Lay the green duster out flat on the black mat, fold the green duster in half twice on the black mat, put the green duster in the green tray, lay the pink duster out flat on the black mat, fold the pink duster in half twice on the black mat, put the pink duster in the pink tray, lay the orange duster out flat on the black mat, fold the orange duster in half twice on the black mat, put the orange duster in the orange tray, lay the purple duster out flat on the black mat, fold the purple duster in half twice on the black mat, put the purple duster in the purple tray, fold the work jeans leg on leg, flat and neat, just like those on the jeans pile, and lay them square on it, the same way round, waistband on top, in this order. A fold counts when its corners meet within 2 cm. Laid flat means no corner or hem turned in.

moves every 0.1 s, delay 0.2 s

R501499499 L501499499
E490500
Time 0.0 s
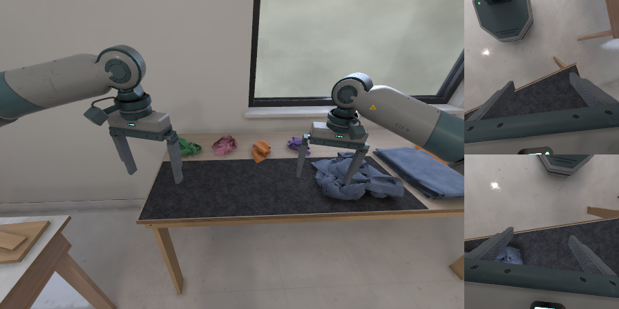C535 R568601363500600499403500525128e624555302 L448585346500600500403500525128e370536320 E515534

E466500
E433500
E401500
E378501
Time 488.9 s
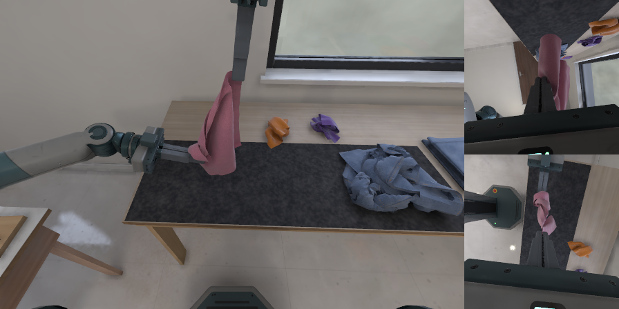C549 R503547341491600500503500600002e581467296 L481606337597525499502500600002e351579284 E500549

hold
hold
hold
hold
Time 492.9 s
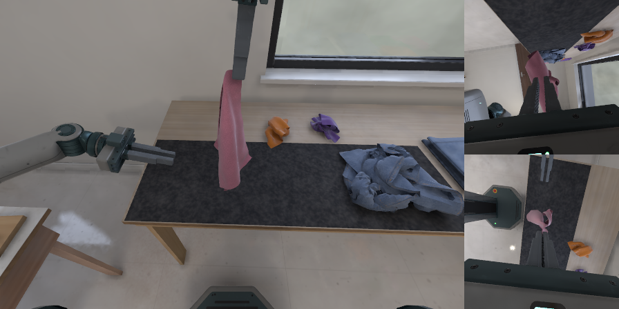C549 R503547341491600500503500600002e581467296 L457608339597526498502500600012e344576272 E500549

hold
hold
hold
hold
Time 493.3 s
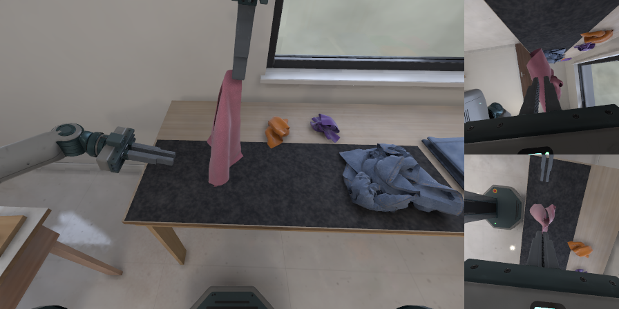C549 R503547341491600500503500600002e581467296 L457608339597526498502500600012e344576272 E500549

hold
hold
hold
hold
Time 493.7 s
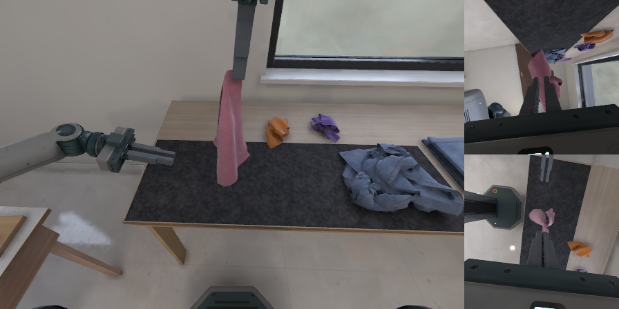C549 R503547341491600500503500600002e581467296 L457608339597526498502500600012e344576272 E500549

hold
L503499499
hold
hold
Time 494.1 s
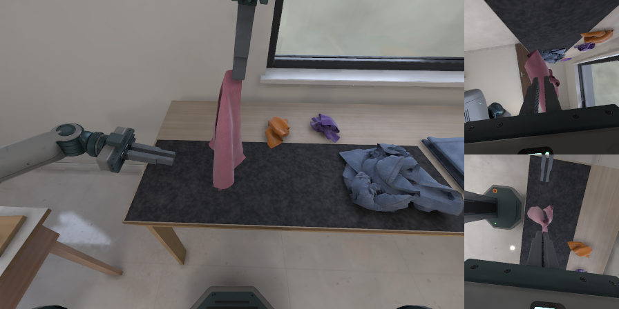C549 R503547341491600500503500600002e581467296 L457608339597526498502500600012e344576272 E500549

hold
hold
hold
hold
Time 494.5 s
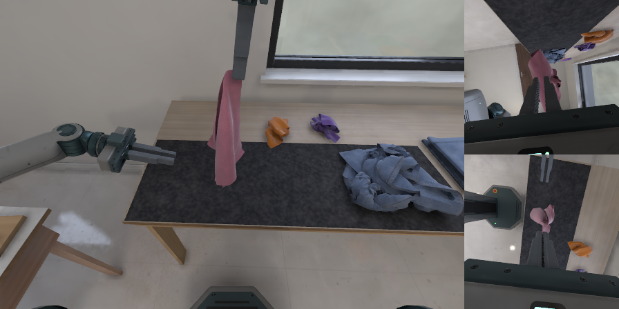C549 R503547341491600500503500600002e581467296 L458608339597526498502500600012e344576272 E500549

hold
hold
hold
hold
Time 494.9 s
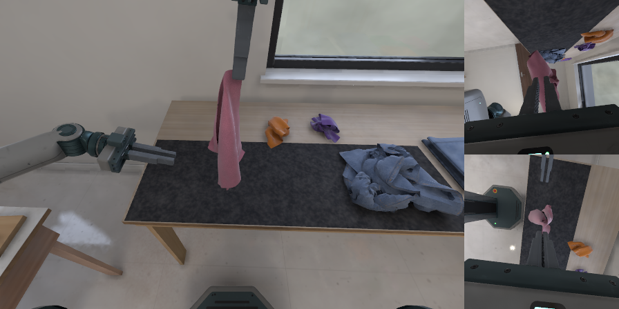C549 R503547341491600500503500600002e581467296 L458608339597526498502500600012e344576272 E500549

hold
hold
hold
hold
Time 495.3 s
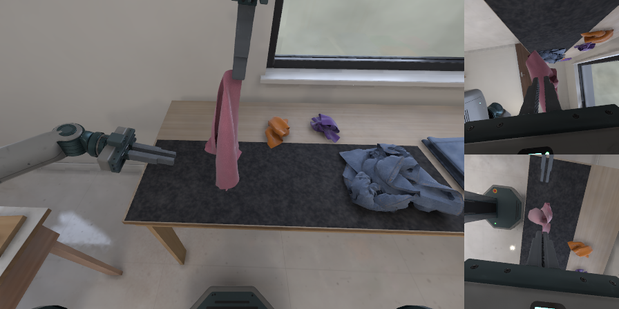C549 R503547341491600500503500600002e581467296 L458608339597526498502500600012e344576272 E500549

hold
hold
hold
hold
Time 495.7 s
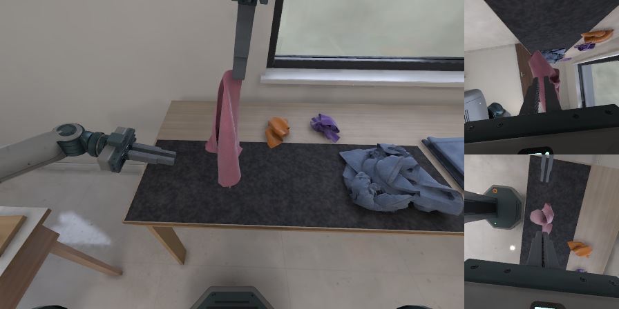C549 R503547341491600500503500600002e581467296 L458608339597526498502500600012e344576272 E500549

hold
hold
hold
hold
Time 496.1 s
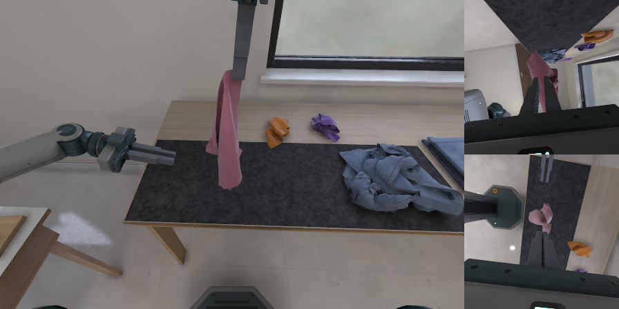C549 R503547341491600500503500600002e581467296 L458608339597526498502500600012e344576272 E500549

hold
hold
hold
hold
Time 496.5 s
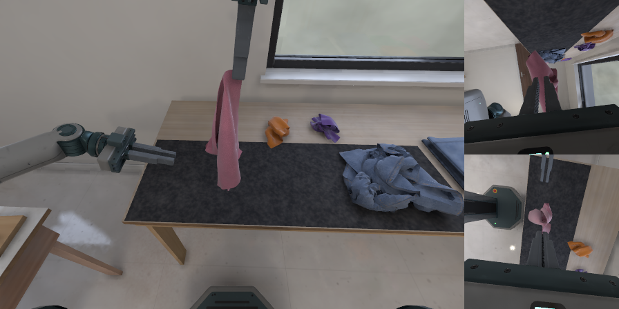C549 R503547341491600500503500600002e581467296 L458608339597526498502500600012e344576272 E500549

hold
hold
hold
hold
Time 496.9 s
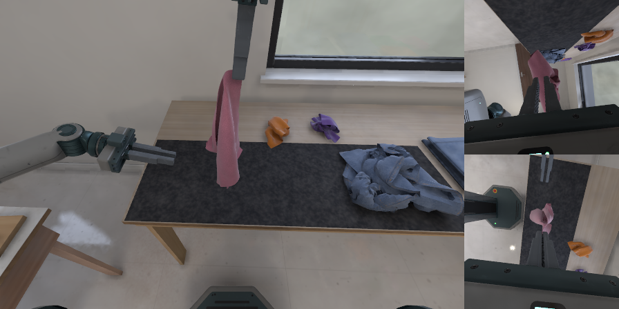C549 R503547341491600500503500600002e581467296 L458608339597526498502500600012e344576272 E500549

hold
hold
hold
hold
